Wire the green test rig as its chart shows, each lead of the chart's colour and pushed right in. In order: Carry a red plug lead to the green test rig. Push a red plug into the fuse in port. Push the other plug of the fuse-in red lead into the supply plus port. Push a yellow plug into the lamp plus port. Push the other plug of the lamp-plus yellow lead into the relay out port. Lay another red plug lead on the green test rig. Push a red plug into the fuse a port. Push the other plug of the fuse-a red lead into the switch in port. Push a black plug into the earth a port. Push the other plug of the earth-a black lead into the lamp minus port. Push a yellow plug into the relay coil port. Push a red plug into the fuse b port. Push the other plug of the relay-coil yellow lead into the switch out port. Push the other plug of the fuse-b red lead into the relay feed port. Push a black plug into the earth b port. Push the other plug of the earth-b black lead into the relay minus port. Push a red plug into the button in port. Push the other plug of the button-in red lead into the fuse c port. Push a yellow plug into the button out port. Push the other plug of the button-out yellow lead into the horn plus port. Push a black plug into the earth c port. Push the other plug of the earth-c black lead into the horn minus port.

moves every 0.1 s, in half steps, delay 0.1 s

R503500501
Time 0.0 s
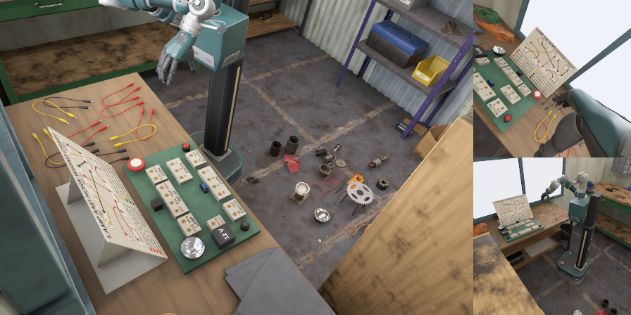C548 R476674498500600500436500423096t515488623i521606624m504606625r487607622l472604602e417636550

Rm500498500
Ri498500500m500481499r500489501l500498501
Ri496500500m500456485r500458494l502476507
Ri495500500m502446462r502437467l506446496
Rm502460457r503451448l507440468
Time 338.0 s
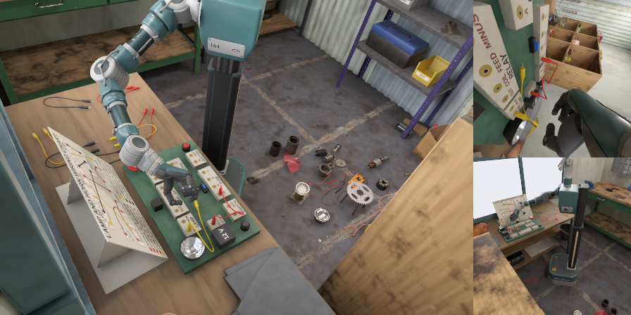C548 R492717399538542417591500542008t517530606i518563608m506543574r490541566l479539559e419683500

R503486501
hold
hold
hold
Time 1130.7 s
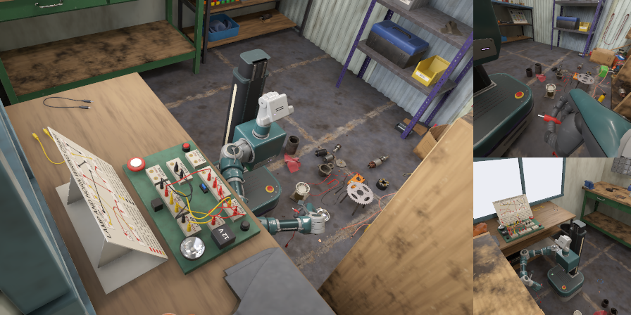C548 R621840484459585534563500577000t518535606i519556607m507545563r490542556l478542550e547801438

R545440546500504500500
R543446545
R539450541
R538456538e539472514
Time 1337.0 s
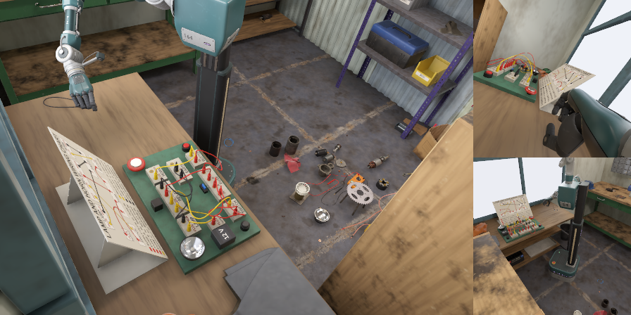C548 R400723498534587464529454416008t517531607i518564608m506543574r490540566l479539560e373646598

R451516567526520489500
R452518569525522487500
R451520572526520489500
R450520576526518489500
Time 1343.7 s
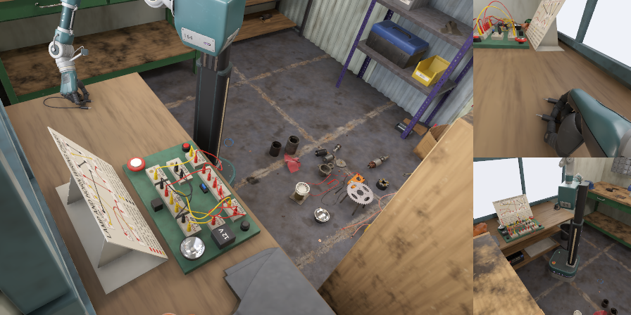C548 R376752539546589497494500400001t518535606i519556607m507545563r490543556l478542551e375641602

R504488499
R503484501
R501484504
R501482502
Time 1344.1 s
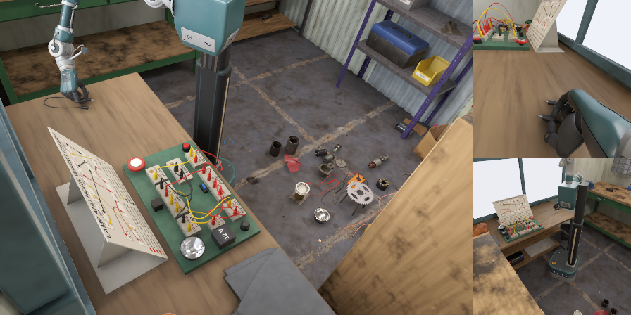C548 R376749539546589497494500400001t517535606i519556607m507545563r490543556l478542551e375640603

R502482499
R502482499
R502484499
R504488499
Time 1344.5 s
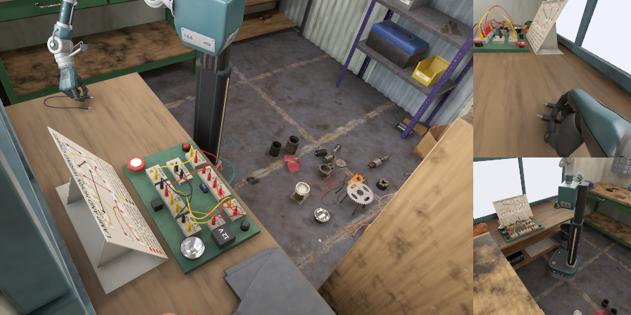C548 R376746539546589497494500400001t517535606i519556607m507545563r490543556l478542551e375636604

hold
hold
hold
R502498499500498500500
R502494499
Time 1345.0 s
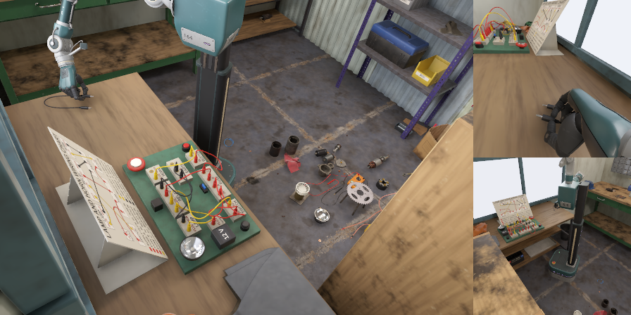C548 R376745539546589497494500400001t517535606i519556607m507545563r490543556l478542551e375636604

R504492499
R504490499
R506488498497498499500
R505486496
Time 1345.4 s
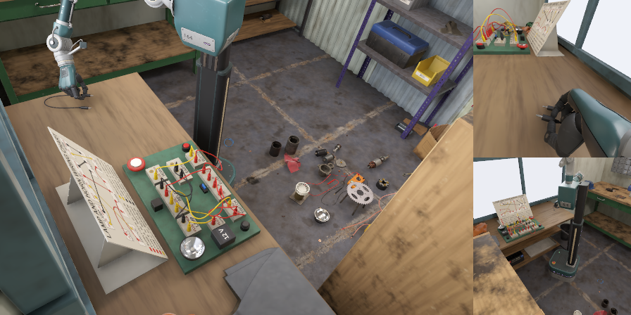C548 R377743538546589497496499400001t517535606i519556607m507545563r490543556l478542551e376635604

R504482494497496499500
R504478494497496499500t502508496
R506474494497496497500
R509472490497494497500
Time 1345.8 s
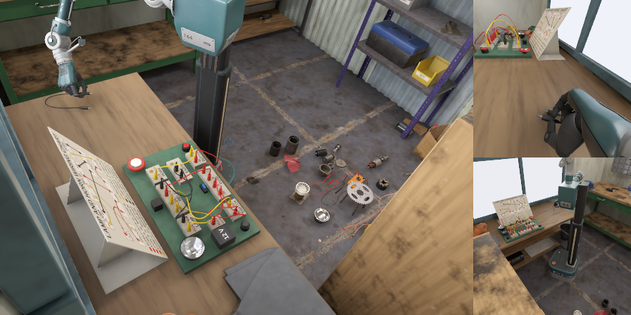C548 R377739537547588497498498400001t518535606i519556607m507545563r490543556l478542551e376633605

R511466488496494495500
R510460486496494495500
R511454483494492496500
R514450480494490496500
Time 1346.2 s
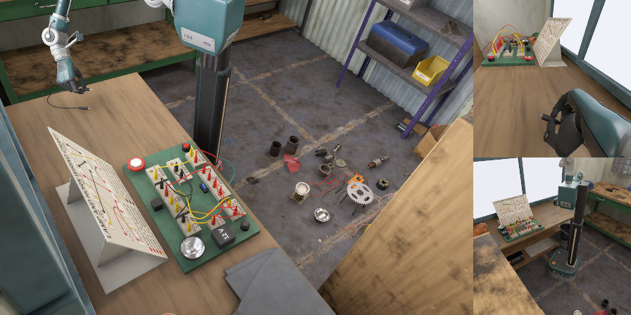C548 R379732534550586497503495400001t518535606i519556607m507545563r490543556l478542551e377630605

R516446480494490494500
R518442477491490492500
R521440474491488492500
R523438473491486492500
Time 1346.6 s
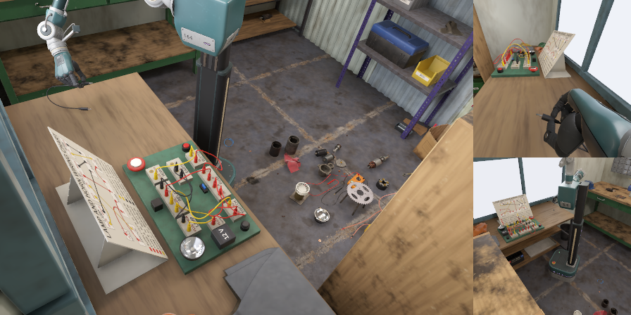C548 R383720530554584496510489401001t518535606i519556607m507545563r490543556l478542551e378626606

R528434471490486491500
R532430470490486491500
R537426466492480490500
R542424462495472491500
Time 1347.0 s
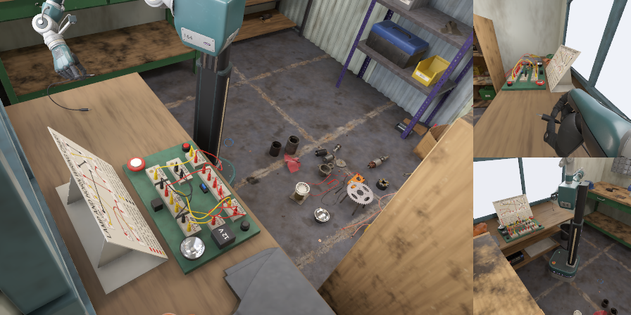C548 R388708524559581497519483403001t518535606i519556607m507545563r490543556l478542551e378625607

R550420460496466493500
R553416459496464493500
R557418455497462492500
R559424455497462492500
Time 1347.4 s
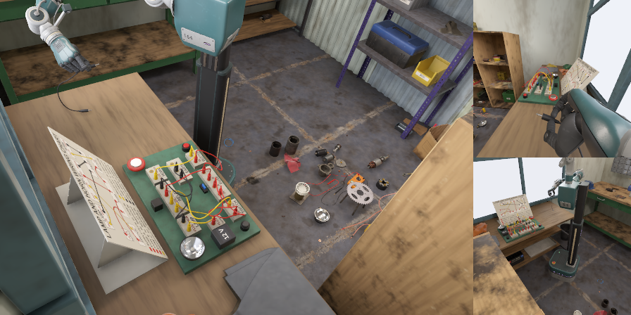C548 R399689515563577511543478412000t519535606i519556607m507545563r490543556l478542551e375632603

R559428455496462493500
R559430455496462493500e478602429
R559436455497462492500
R557440457498462494500
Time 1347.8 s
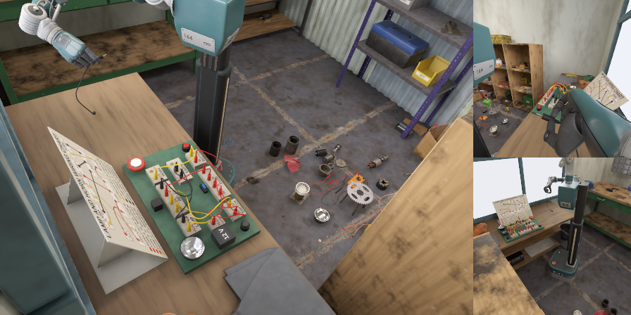C548 R409676508561575524562474426000t519535606i519556607m507545563r490543556l478542551e372647595

R557448462500464500500
R556454466503466508500
R555462475503468514500
R552468480503468514500
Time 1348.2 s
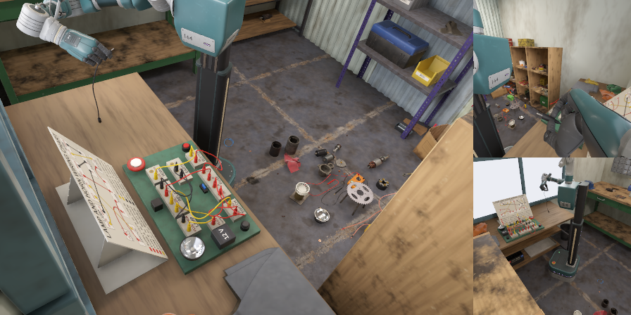C548 R421666500549577541581477446000t519535606i519556607m507545563r490543556l478542551e370662567

R550470485503470514500
R547472484504472511500e508488417
R544474487504474511500e506474430
R541478490501476510500e505466439
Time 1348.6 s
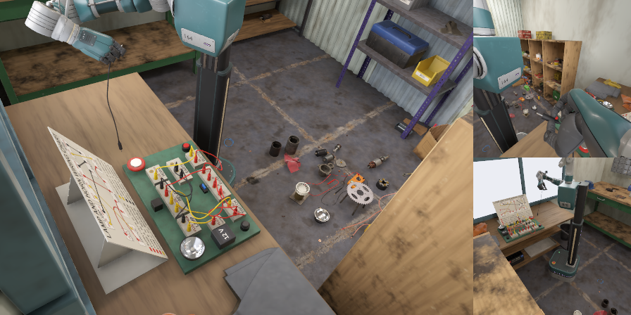C548 R429660497533579552592486463000t519535606i519556607m507545563r490543556l478542551e371660549

R540482493501480510500e505466447
R538484493501482508500e507466453
R536486494503482508500
R533488497503484508500e511474463
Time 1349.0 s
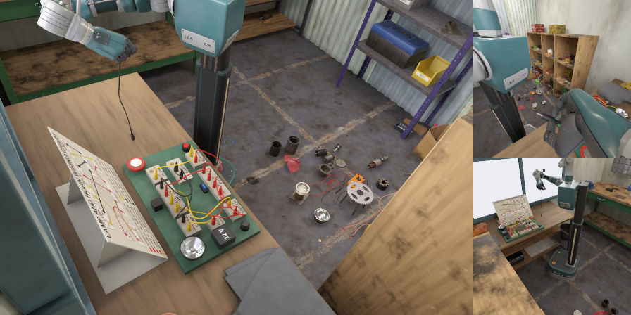C548 R435657495521580556596492475000t519535606i519556607m507545563r490543556l478542551e372654541

R527492499502486506500
R523492500499488504500t500508496i501492496e507476477
R521496499499490504500
R516494499499492504500e503478484
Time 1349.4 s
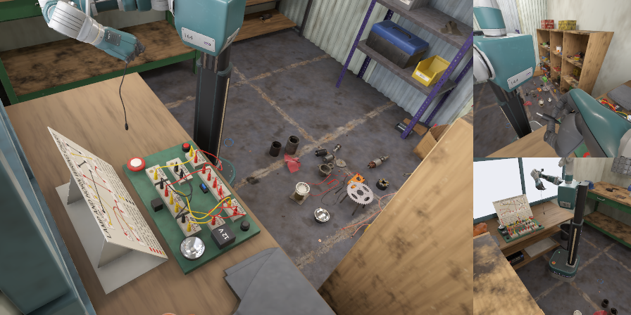C548 R440656495512580559599496485000t518535606i519556607m507545563r490543556l478542551e374650534

R515496499501494504500
R513498502501496502500e502480493
R511498502501496502500
Re499480498
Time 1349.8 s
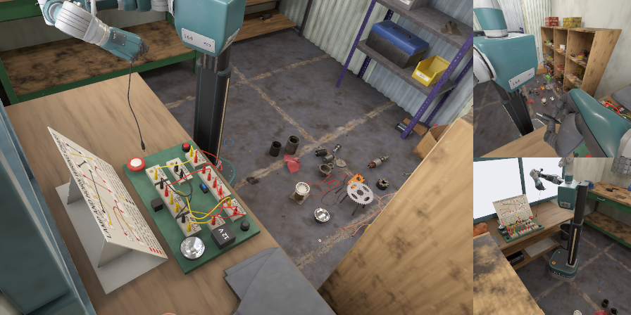C548 R442655495508580559599499489000t518535606i519556607m507545563r490543556l478542551e375646531

R506500500501498502500e499484498
R506500500
R506500500e500490500
R504500501500498500500
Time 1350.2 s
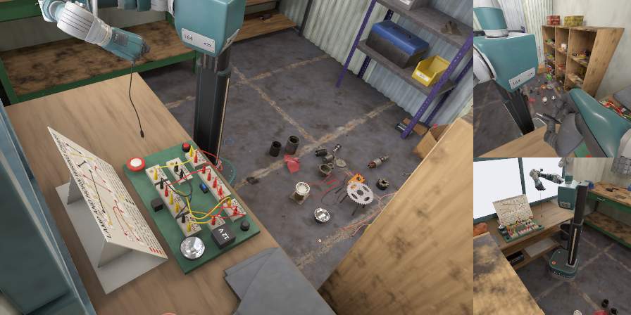C548 R443655495506580560600500490000t518535606i519556607m507545563r490543556l478542551e375643531

hold
hold
R503498501
hold
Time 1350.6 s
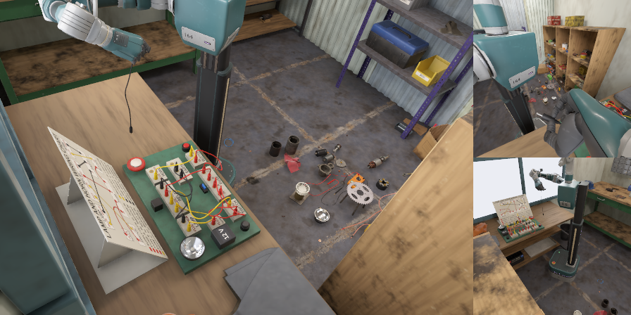C548 R443655494506580560600499491000t518535606i519556607m507545563r490543556l478542551e375642531

hold
hold
hold
hold
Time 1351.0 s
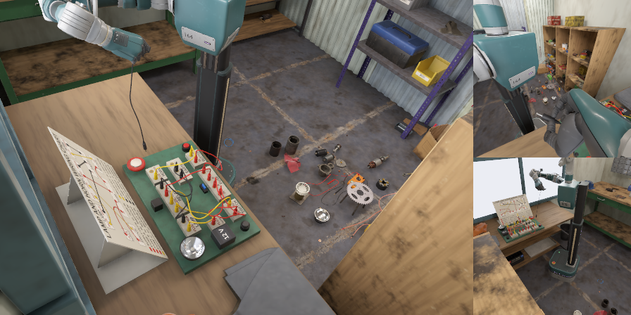C548 R443655495506580560600499491000t518535606i519556607m507545563r490543556l478542551e375642531

R505500502
hold
hold
hold
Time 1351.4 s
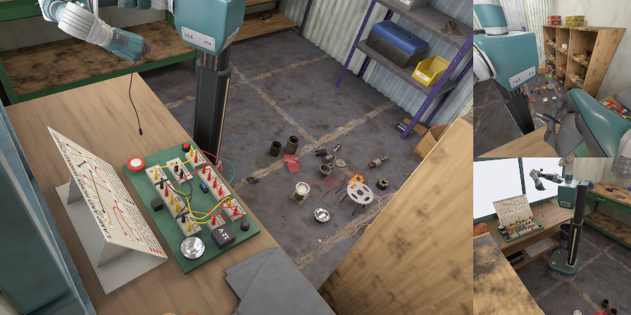C548 R443655495506580560600499491000t518535606i519556607m507545563r490543556l478542551e375642531

hold
hold
hold
hold
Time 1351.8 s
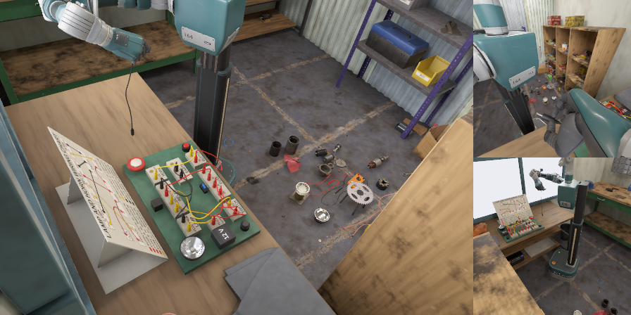C548 R443655495506580560600499491000t518535606i519556607m507545563r490543556l478542551e375642531

hold
hold
hold
hold
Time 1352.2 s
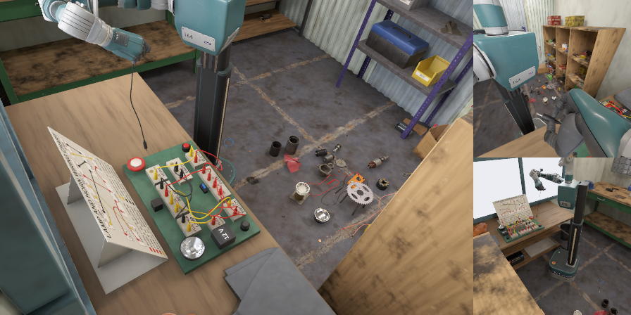C548 R443655495506580560600499491000t518535606i519556608m507545563r490543556l478542551e375642531

hold
hold
hold
hold
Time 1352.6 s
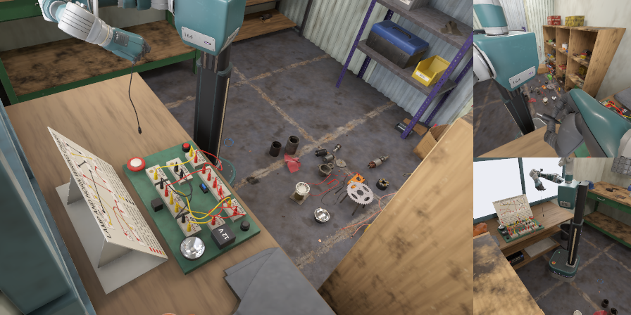C548 R443655495506580560600499491000t518535606i519556607m507545563r490543556l478542551e375642531

hold
hold
hold
hold
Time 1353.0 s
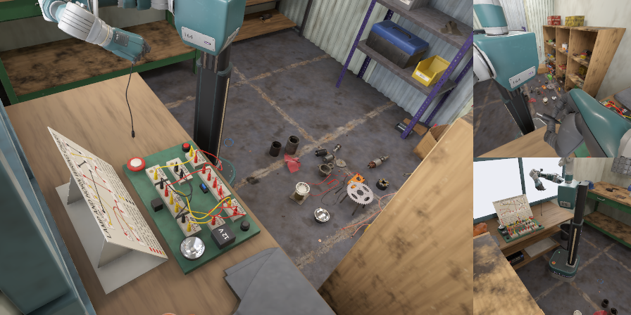C548 R443655495506580560600499491000t518535606i519556607m507545563r490543556l478542551e375642531

hold
hold
hold
hold
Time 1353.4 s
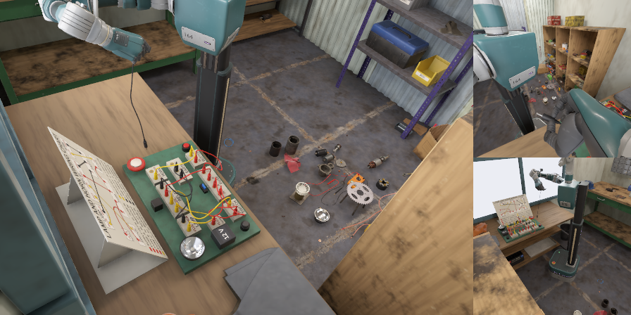C548 R443655495506580560600499491000t518535606i519556608m507545563r490543556l478542551e375642531

hold
hold
hold
hold
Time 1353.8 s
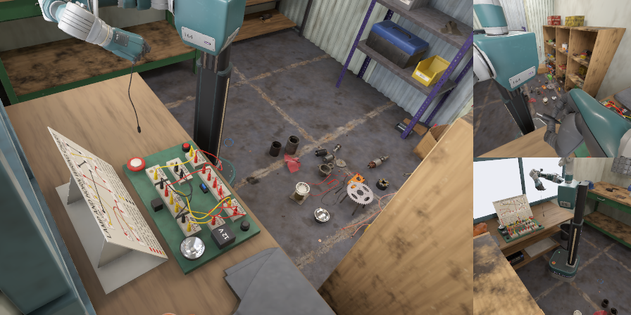C548 R443655495506580560600499491000t518535606i519556608m507545563r490543556l478542551e375642531

hold
hold
hold
hold
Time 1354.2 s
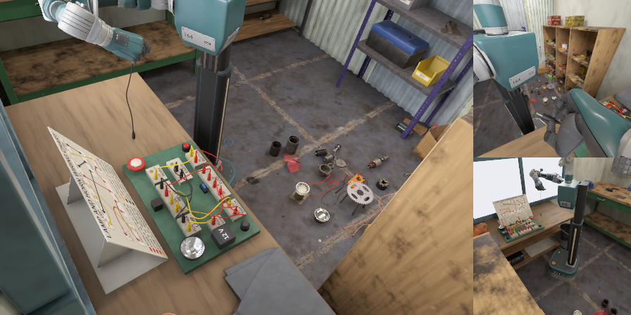C548 R443655495506580560600499491000t518535606i519556608m507545563r490543556l478542551e375642531

hold
hold
hold
hold
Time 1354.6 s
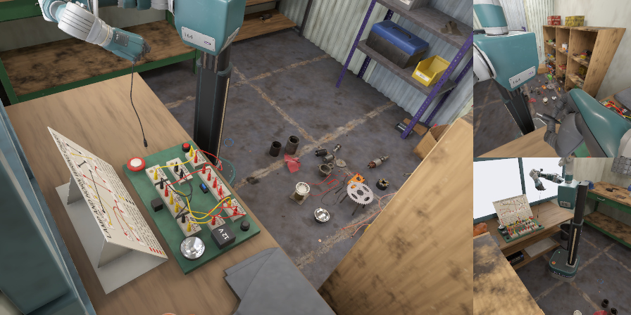C548 R443655495506580560600499491000t518535606i519556608m507545563r490543556l478542551e375642531

hold
hold
hold
hold
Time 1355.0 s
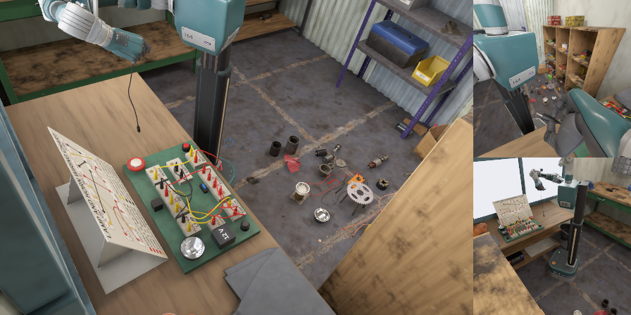C548 R443655495506580560600499491000t518535606i519556608m507545563r490543556l478542551e375642531

hold
hold
hold
hold
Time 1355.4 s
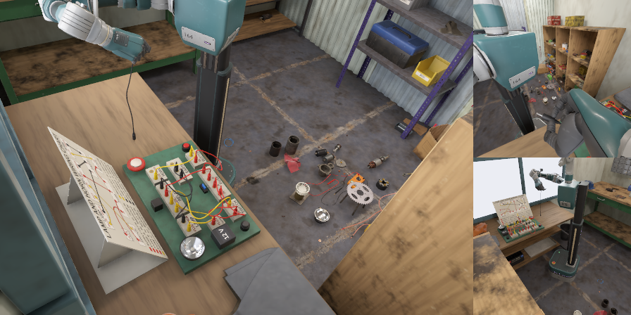C548 R443655495506580560600499491000t518535606i519556608m507545563r490543556l478542551e375642531

hold
hold
hold
hold
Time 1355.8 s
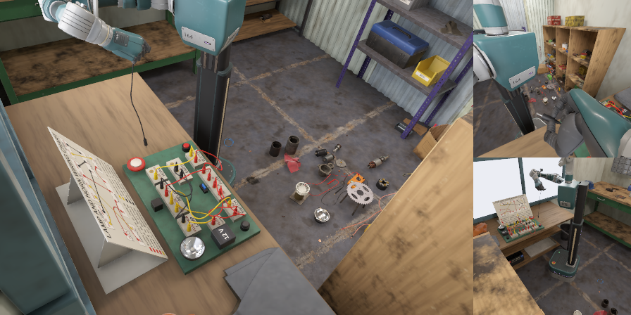C548 R443655495506580560600499491000t518535606i519556608m507545563r490543556l478542551e375642531

hold
hold
hold
hold
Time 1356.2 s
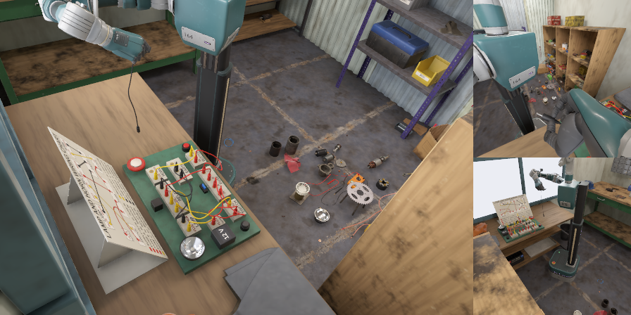C548 R443655495506580560600499491000t518535606i519556608m507545563r490543556l478542551e375642531

hold
hold
hold
hold
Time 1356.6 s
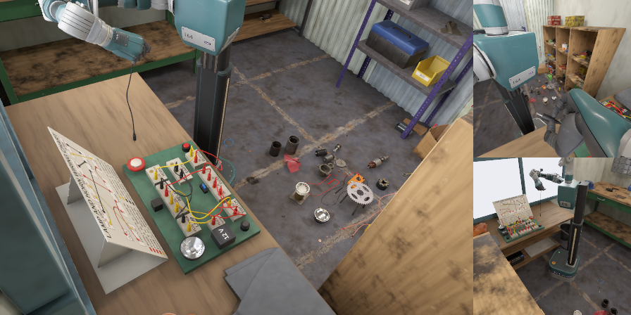C548 R443655495506580560600499491000t518535606i519556608m507545563r490543556l478542551e375642531

hold
hold
hold
hold
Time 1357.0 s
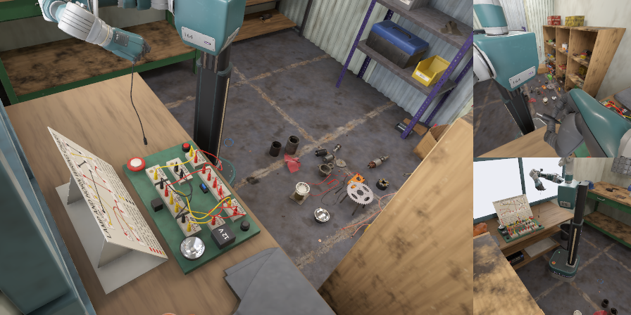C548 R443655495506580560600499491000t518535606i519556608m507545563r490543556l478542551e375642531

hold
hold
hold
hold
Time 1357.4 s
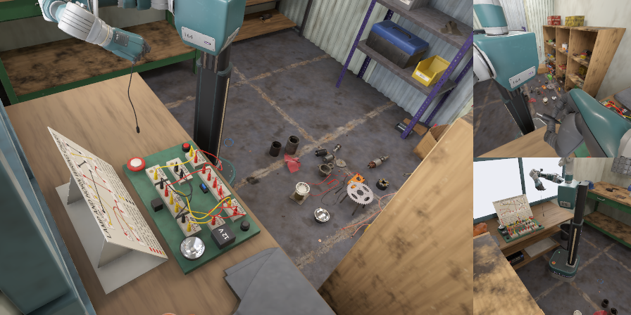C548 R443655495506580560600499491000t518535606i519556608m507545563r490543556l478542551e375642531

hold
hold
hold
hold
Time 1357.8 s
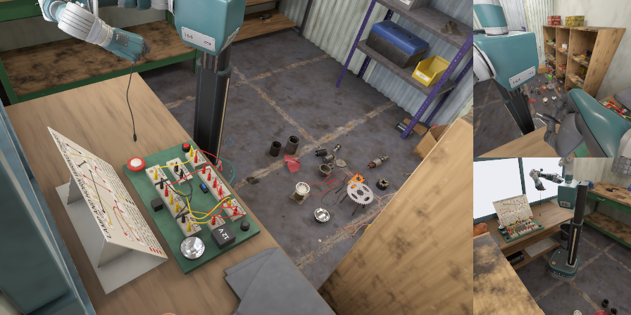C548 R443655495506580560600499491000t518535606i519556608m507545563r490543556l478542551e375642531

hold
hold
hold
hold
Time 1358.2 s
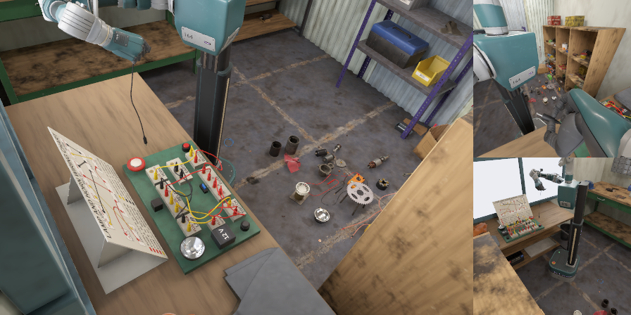C548 R443655495506580560600499491000t518535606i519556608m507545563r490543556l478542551e375642531

hold
hold
hold
hold
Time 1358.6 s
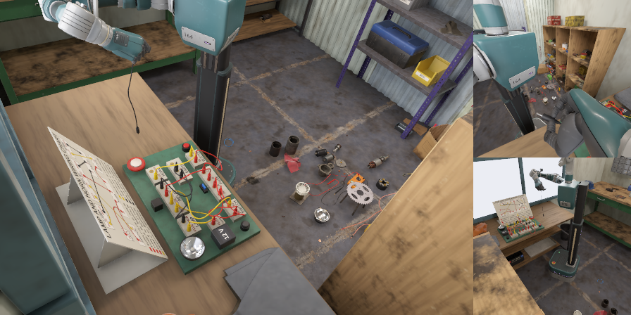C548 R443655495506580560600499491000t518535606i519556608m507545563r490543556l478542551e375642531

hold
hold
hold
hold
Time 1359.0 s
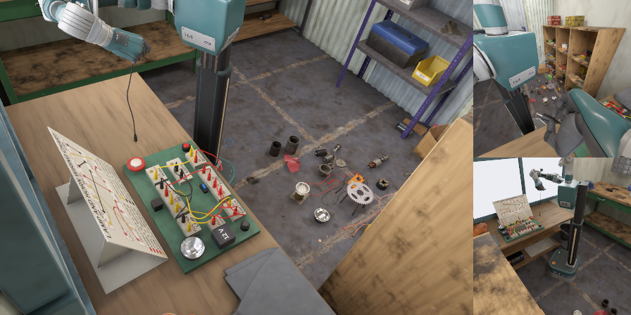C548 R443655495506580560600499491000t518535606i519556608m507545563r490543556l478542551e375642531

hold
hold
hold
hold
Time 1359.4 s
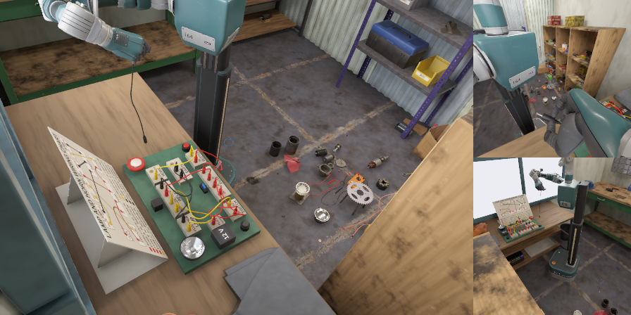C548 R443655495506580560600499491000t518535606i519556608m507545563r490543556l478542551e375642531

hold
hold
hold
hold
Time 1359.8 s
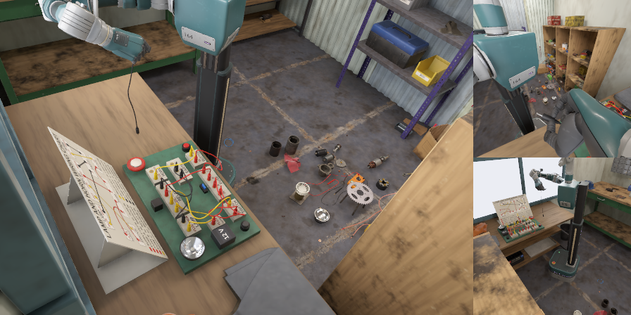C548 R443655495506580560600499491000t518535606i519556608m507545563r490543556l478542551e375642531

hold
hold
hold
hold
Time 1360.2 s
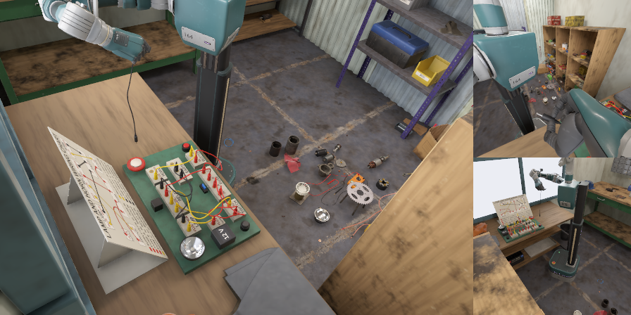C548 R443655495506580560600499491000t518535606i519556608m507545563r490543556l478542551e375642531

hold
hold
hold
hold
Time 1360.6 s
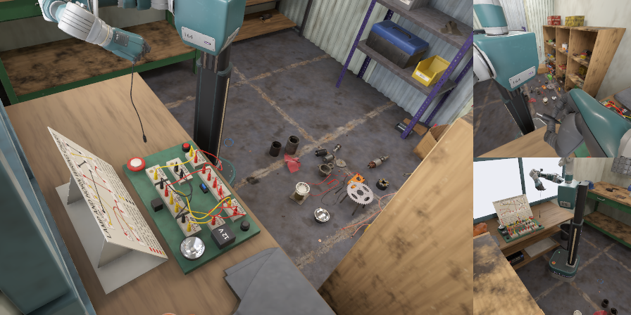C548 R443655495506580560600499491000t518535606i519556608m507545563r490543556l478542551e375642531

hold
hold
hold
hold
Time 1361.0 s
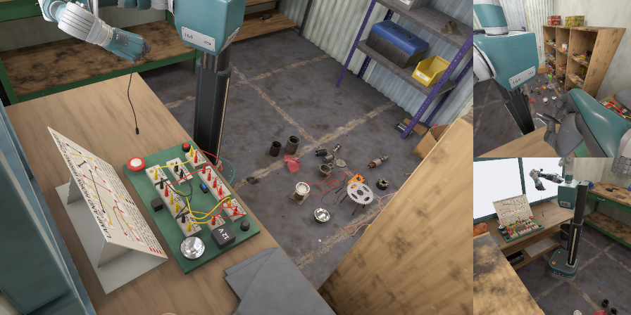C548 R443655495506580560600499491000t518535606i519556608m507545563r490543556l478542551e375642531

hold
hold
hold
hold
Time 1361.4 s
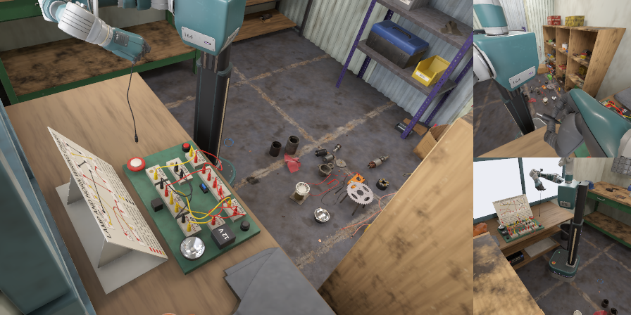C548 R443655495506580560600499491000t518535606i519556608m507545563r490543556l478542551e375642531

hold
hold
hold
R503500501
